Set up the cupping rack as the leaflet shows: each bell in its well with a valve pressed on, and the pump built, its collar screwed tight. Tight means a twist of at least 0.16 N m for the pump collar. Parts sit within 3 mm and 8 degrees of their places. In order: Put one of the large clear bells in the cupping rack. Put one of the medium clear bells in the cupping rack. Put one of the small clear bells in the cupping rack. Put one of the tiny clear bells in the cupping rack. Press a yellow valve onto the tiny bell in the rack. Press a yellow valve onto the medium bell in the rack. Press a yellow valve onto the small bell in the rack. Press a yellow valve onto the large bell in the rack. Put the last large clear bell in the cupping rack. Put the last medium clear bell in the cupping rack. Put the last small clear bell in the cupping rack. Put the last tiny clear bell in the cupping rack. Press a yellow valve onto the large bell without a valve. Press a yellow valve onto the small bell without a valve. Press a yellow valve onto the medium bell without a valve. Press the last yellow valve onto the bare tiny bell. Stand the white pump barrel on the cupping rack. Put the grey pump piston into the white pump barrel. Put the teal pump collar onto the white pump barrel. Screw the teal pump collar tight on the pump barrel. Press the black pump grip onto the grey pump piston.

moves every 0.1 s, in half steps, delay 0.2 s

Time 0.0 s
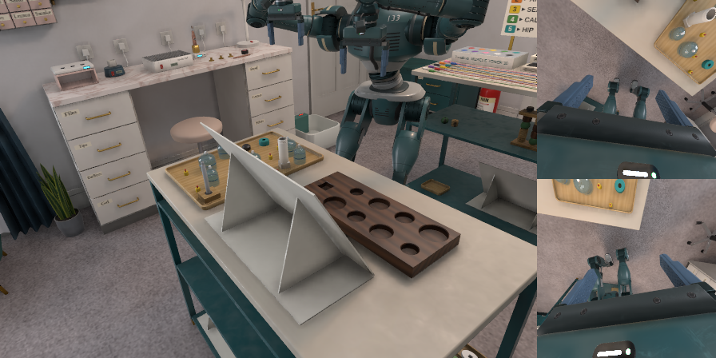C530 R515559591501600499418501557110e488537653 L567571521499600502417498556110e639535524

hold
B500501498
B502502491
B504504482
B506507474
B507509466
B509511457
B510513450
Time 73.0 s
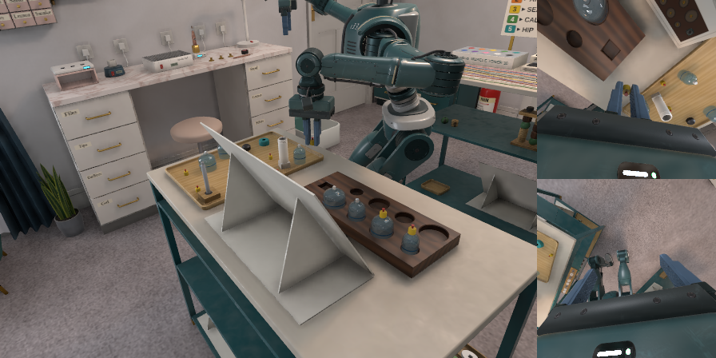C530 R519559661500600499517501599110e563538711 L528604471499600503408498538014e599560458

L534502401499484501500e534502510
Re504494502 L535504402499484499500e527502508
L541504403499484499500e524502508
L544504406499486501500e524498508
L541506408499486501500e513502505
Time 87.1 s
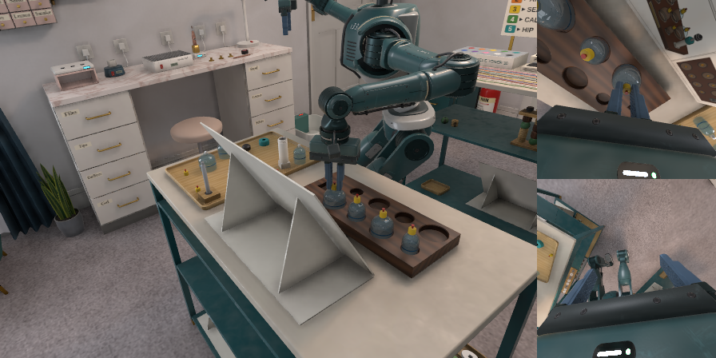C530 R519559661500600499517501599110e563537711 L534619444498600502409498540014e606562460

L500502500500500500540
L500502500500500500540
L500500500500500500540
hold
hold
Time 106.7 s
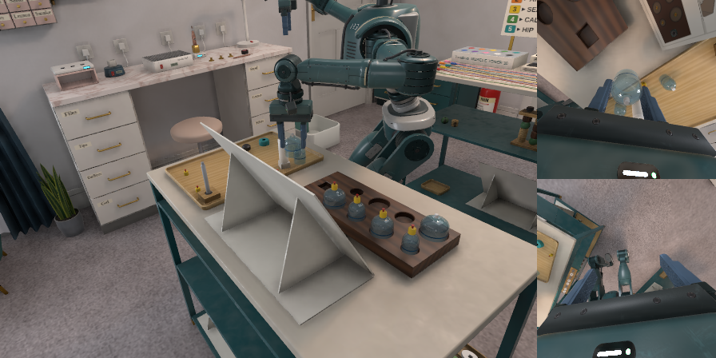C530 R519559661500600499517501599110e564537711 L518608478498600502404498528049e590558457

L578500425499508499500e585506522
L581500426500506500500
L581500426500506500500
L580498427499506499500e568500530
L577498430499506499500e555506528
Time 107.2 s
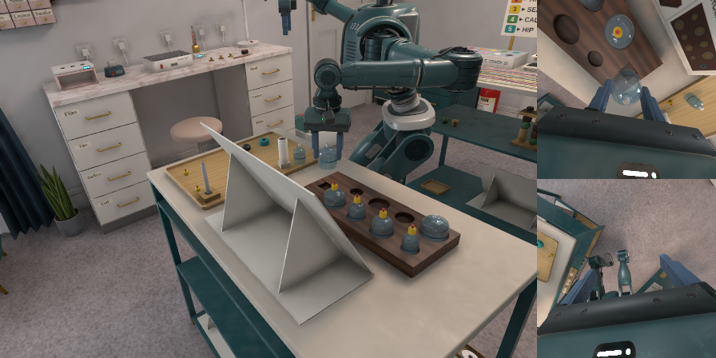C530 R519559661500600499517501599110e564537711 L537608460498600503406497534049e614559463

L575502431499506499500
L572524439500506500500
L562548452
L535556470e516514512
L510548488e503518503
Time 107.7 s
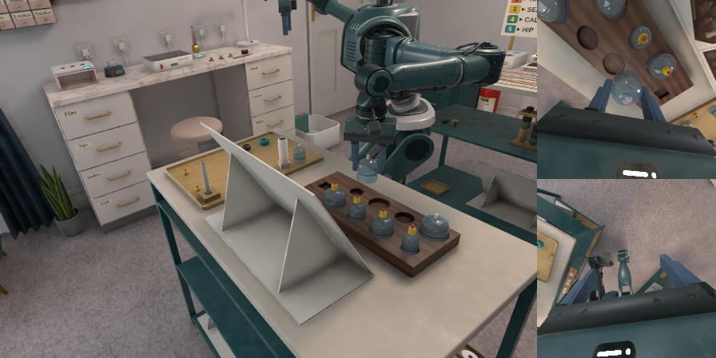C530 R519559661500600499517501599110e564537711 L558612442498600503408497539049e627560470

L500528497
hold
L500500500
hold
L500500500
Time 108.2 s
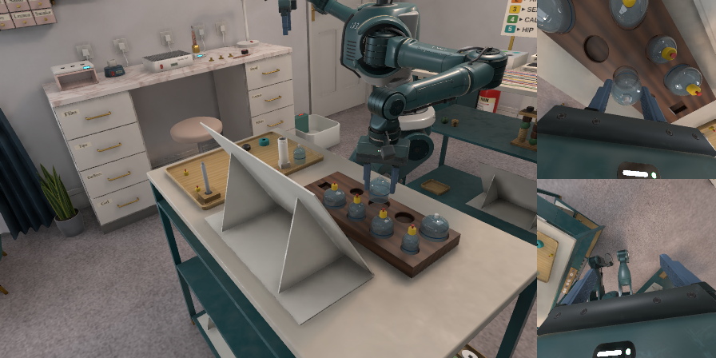C530 R519559661500600499517501599110e564537712 L561620439498600502408498540049e627562470

L501506501
L503512503
L503516500
L501520499
L500522500
L500522500
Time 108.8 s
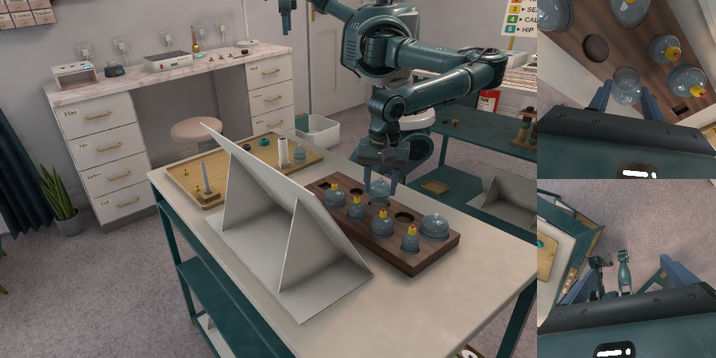C530 R519559661500600499517501599110e564537712 L561623439498600502408498539049e628563471

L499522499
L499520501
L499512501
hold
hold
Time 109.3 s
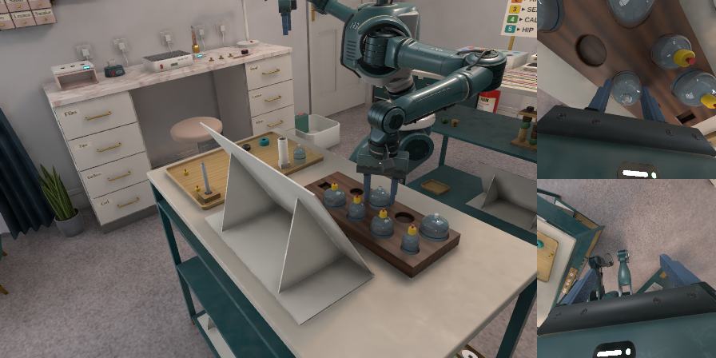C530 R519559661500600499517501599110e564537712 L561628439499600502408498539049e627563470

L500506500500500500514
L500504500500500500513
hold
hold
hold
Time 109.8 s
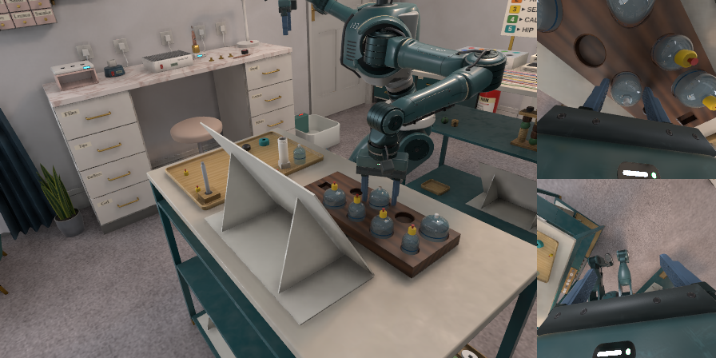C530 R519559661500600499517501599110e564537712 L561629439499600502408498540062e627563470

L500496500
L500490500e501506501
L501464504
L497438508
L485422525e503480500
L471420543500502500500e492486494
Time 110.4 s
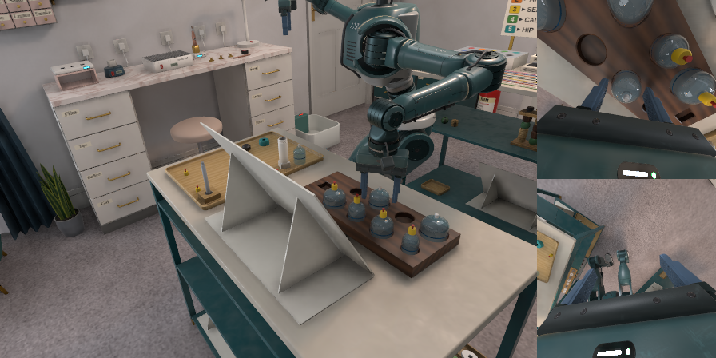C530 R519559661500600499517501599110e564537712 L561621440499600502408498539062e628562471

L461440563500510500500e485490489
L453464579501518499500e481492485
L450484587501522499500e468496480
L447496593500522500500e463496477
L445506591501522501500e453500475
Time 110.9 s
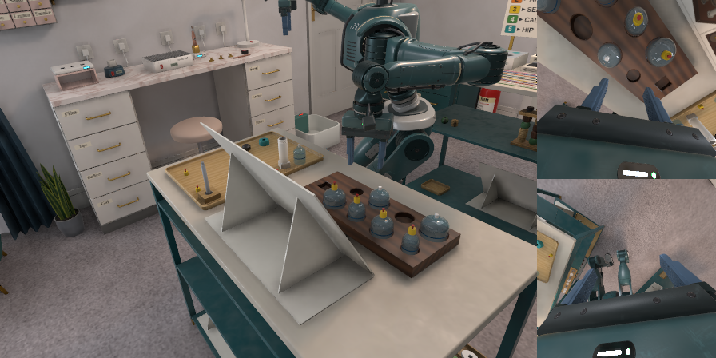C530 R519559661500600499517501599110e564537711 L552607456499600502412498548062e623559468

L447510590501524501500e446502474
L448508588501524499500e435500470
L449506590501522499500e426498470
L449506593501522501500e416498474
L451506594501522501500e406498478
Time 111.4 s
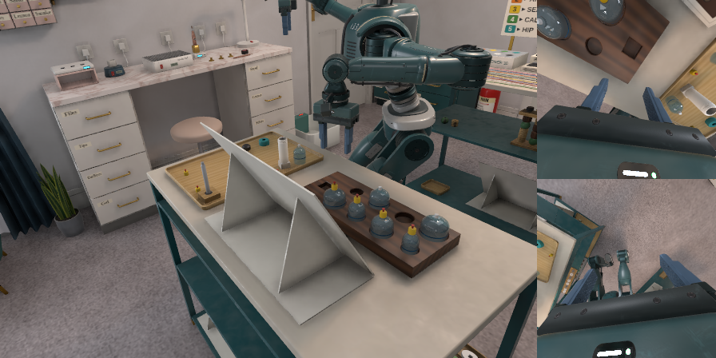C530 R519559661500600499517501599110e564537711 L538609480500600502425499566062e607559460

L448506594501520501500e392498483
L445508594500520500500e380500491
L448510588500518500500
L454516580501516501500
L469532555503510500500
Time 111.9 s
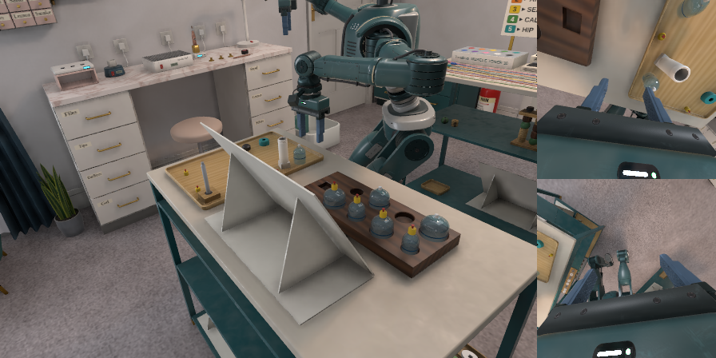C530 R519559661500600499517501599110e564537711 L524611506500600502439499579062e576558457

L483546529
L491534511
hold
hold
hold
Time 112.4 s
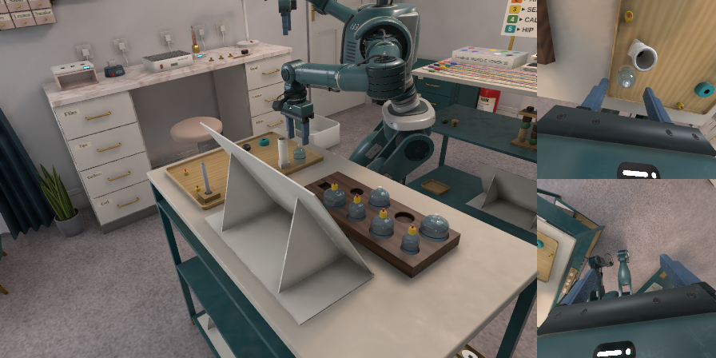C530 R519559661500600499517501599110e564537711 L518619516501600503444498583062e565559458

hold
L504520502
L506540503
L504546502
L501544499
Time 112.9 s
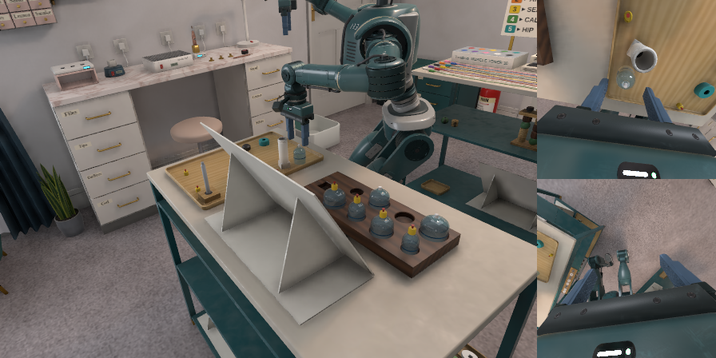C530 R519559661500600499517501599110e564537711 L518621516500600503444498583062e565560458

L500540500
L500534500
L500520500
hold
hold
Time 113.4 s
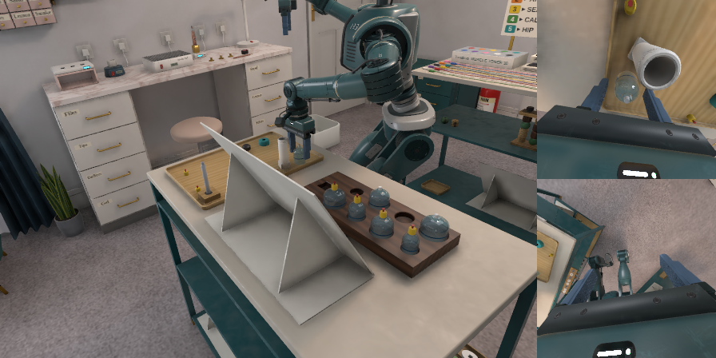C530 R519559661500600499517501599110e564537711 L518632516500600503444498583062e563561459

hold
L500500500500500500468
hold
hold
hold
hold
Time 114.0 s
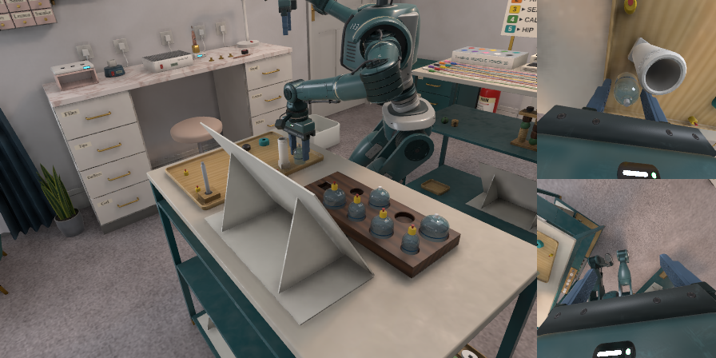C530 R519559661500600499517501599110e564537711 L518632516500600503444498583043e563561459

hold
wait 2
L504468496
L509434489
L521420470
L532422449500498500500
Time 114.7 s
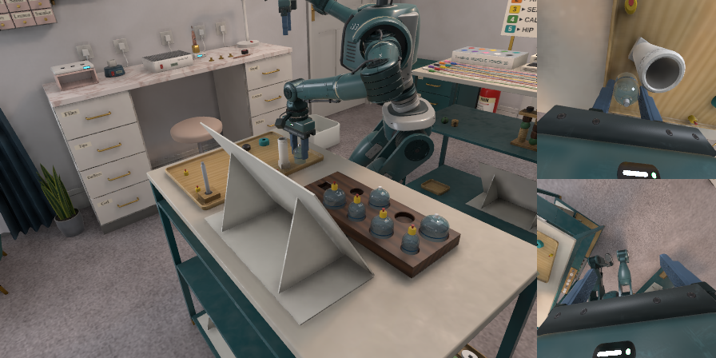C530 R519559661500600499517501599110e564537711 L519625515500600503444497583041e567560458

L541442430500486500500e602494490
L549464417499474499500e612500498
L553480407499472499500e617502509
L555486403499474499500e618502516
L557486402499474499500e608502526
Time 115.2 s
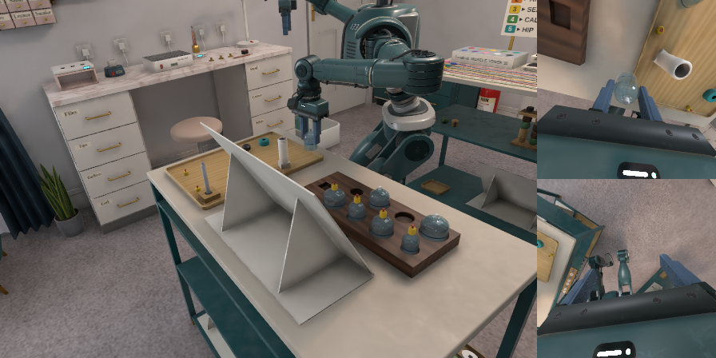C530 R519559661500600499517501599110e564537711 L529612499499600503434497575041e595558457

L555484403500474500500e592502529
L554482402500472500500e581502532
L552482400499472499500e564498528
L549482403497472500500e550498525
L549484406497472500500e539498521
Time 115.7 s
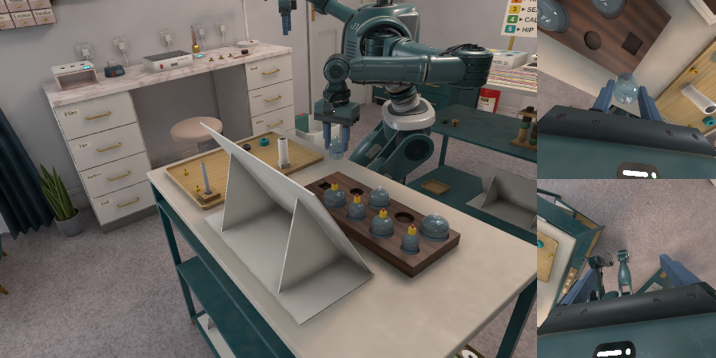C530 R519559661500600499517501599110e564537711 L544607472499600503417497556041e619558465

L551484407499472499500e529498517
L552484409499474499500
L553486407500474500500
L555490406500474500500
L552504409497476500500e507502505
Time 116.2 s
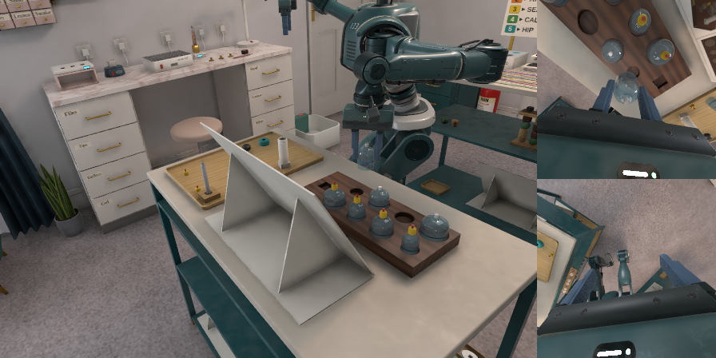C530 R519559661500600499517501599110e564537712 L558603446498600503405498533041e627557470

L546522417497480500500e499510499
Re500500500 L538554438499488499500e499516499
Re499498499 L529578457e500522500
L515576478e501520501
L505556490e497518500
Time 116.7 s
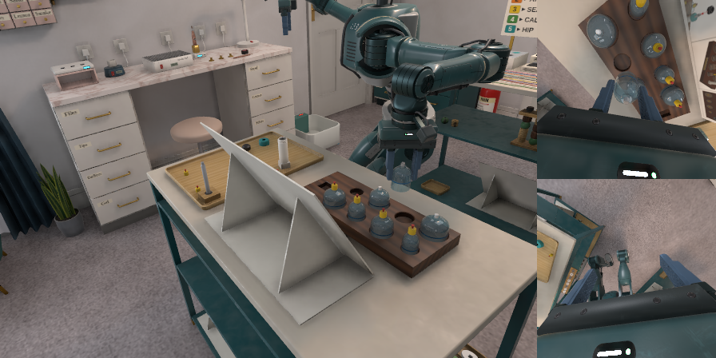C530 R519559661500600499517501599110e564537711 L571613424498600502401498515041e628560471

L500530497
hold
hold
hold
L499502501
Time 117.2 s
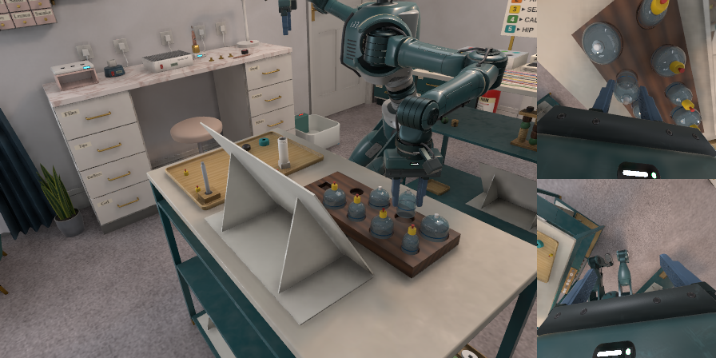C530 R519559661500600499517501599110e564536712 L571621423498600502401498516041e627563471

L500506503
L500512503
L499518501
L499522501
L500520500
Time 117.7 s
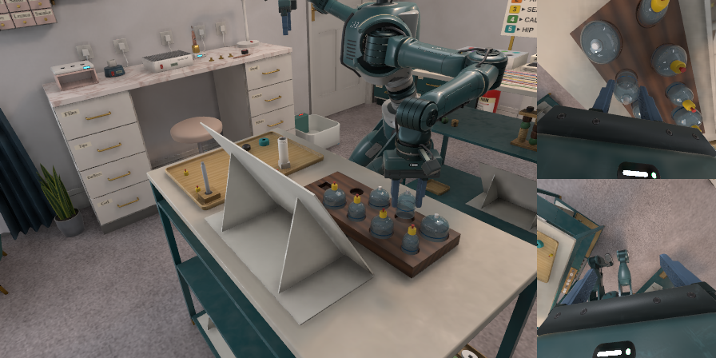C530 R519559661500600499517501599110e564536712 L571623424498600502401498516041e627563471

L500520500
L500516500
L500510500
hold
hold
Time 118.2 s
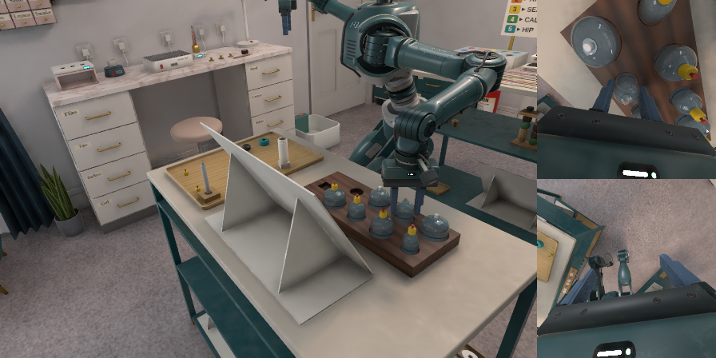C530 R519559661500600499517501599110e564536712 L571628424499600502401498516041e627564470

L500502500500500500514
L500502500500500500513
hold
hold
L500498500
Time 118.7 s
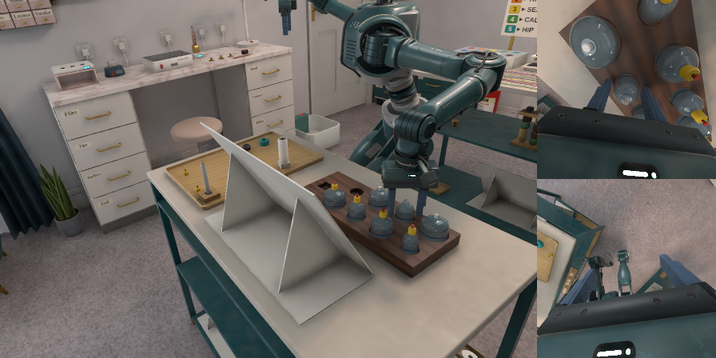C530 R519559661500600499517501599110e564536712 L571628424498600502401498516054e627565470

L500496500
L500490500
L497466503e506492503
L493438507e504486502
L481418515e496480496
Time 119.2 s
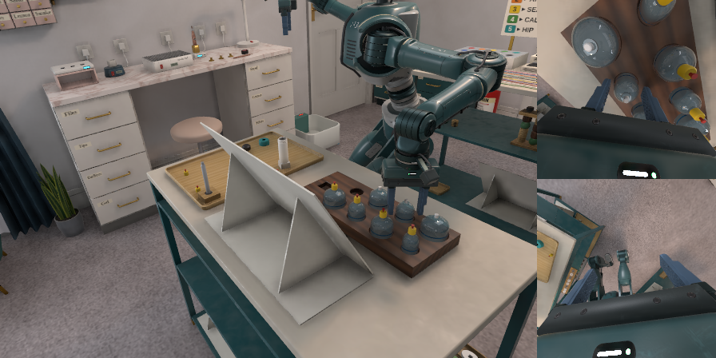C530 R519559661500600499517501599110e564536712 L571624424498600502401498516054e627564471

L465414521
L449428536
L435446554
L425472563e470496482
L417492566501498501500e460504477
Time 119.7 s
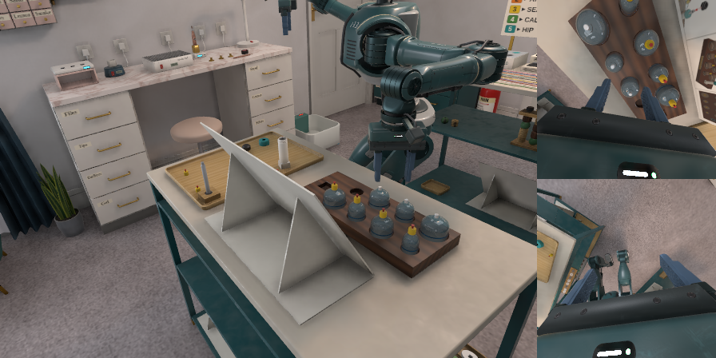C530 R519559661500600499517501599110e564536712 L560604432498600501401498516054e624557468

L414508566e449502474
L414516566e443500474
L417518563500500500500e439502475
L415518562500498500500e433498475
L419514563e430500480
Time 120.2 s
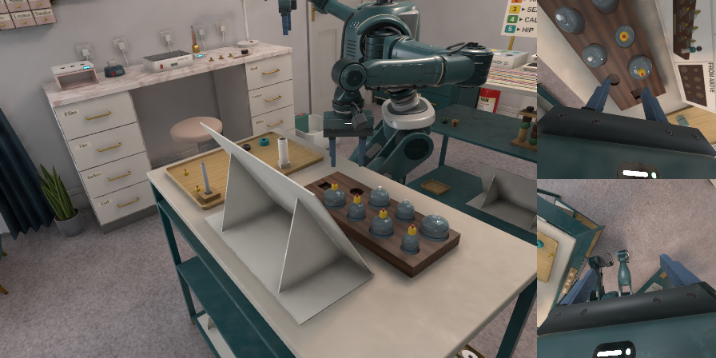C530 R519559661500600499517501599110e564536712 L537606450498600501401498515054e610558461

L424510565e429500481
L421510565e420498487
L415514564501498501500e413498488
L414518566e407500493
L415518567
